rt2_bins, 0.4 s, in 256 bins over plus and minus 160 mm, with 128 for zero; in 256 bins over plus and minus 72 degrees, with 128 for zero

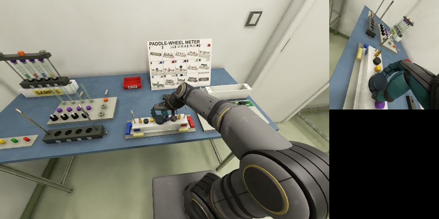R 392 126 66, 0 0 -100, 60 80 0, 43, tips 13 11 104, 20 67 105, 6 66 105. Base. Head -7 47. Camera 18 149 529, 68 -8 -73, -12 -99 0

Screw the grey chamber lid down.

0 128 127 128 128 128 89 174 129 143 126 128 121 127 127 122 126 128 128 128 128 128
